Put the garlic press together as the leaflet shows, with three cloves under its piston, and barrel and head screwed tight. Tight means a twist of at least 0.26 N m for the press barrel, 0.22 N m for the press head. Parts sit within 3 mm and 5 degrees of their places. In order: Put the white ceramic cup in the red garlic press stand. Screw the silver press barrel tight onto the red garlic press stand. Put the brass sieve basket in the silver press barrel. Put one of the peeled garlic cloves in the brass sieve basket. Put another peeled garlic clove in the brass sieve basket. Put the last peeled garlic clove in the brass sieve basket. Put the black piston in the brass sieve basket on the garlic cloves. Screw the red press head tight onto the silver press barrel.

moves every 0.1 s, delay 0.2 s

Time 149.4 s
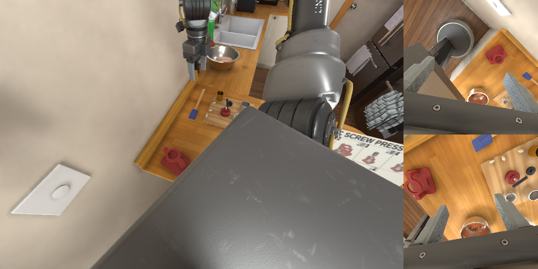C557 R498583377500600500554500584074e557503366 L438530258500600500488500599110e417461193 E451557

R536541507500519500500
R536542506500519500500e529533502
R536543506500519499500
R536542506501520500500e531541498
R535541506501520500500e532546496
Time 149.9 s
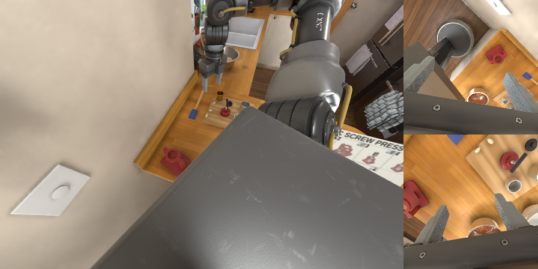C557 R512600380500600500575501566074e572519368 L438530258500600500488500599110e416461193 E451557

R536542506500519500500e531547493
R536542506500519500500e529542490
R536542506501519500500e527535488
R536542506501520500500e525528487
R536542506500520500500e522522486
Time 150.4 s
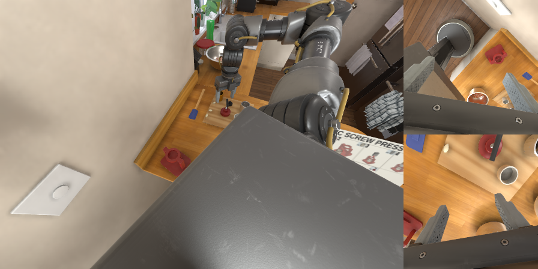C557 R532624384500600499594501534074e587540366 L438530258500600500488500599110e416461193 E451557

R535541506500519500500
R534540506501519500500
R533538506501518500500
R526530505501514500500e507503495
R518521503500510500500
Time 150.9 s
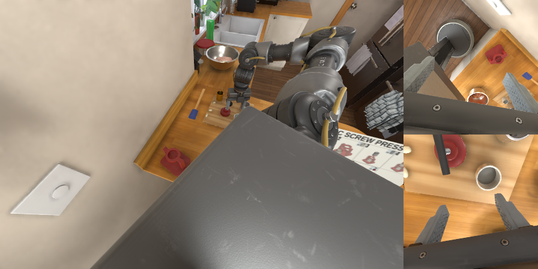C557 R549643387500600499600500504074e598551360 L438530258500600500488500599110e417461193 E451557

R509510502
hold
R499499500501500500500
hold
R500500499
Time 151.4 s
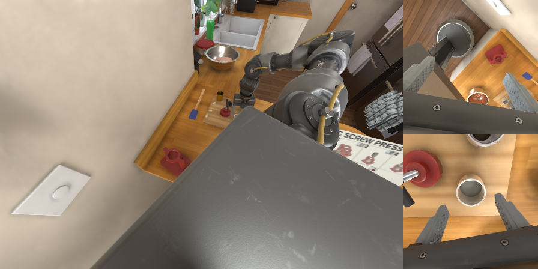C557 R559656389500600499599500485074e599553358 L438531258500600500488500599110e416461193 E451557

hold
hold
R500508501
R501517502
R502526502
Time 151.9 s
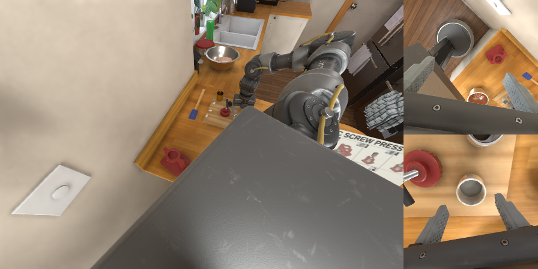C557 R559656389500600500599500485074e599553358 L438531258500600500488500599110e416461193 E451557

R502529502e482501512
R501527501e484505510
R500521500500500500500e489508507 Le502500500
R500512499
hold
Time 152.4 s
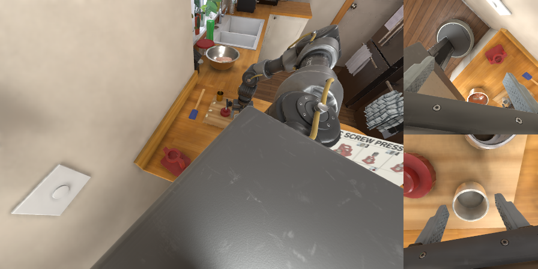C557 R560667389500600500599500485074e592552363 L438530258500600500488500599110e416461193 E451557

hold
hold
hold
R500500500500500500478
hold
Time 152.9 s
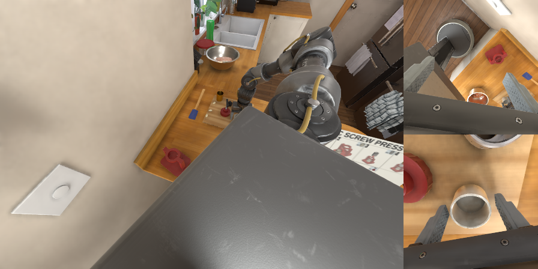C557 R559670389500600500599500485074e591554364 L438530258500600500488500599110e417461193 E451557

R500500500
hold
hold
hold
R499494499500500500496
R498484499
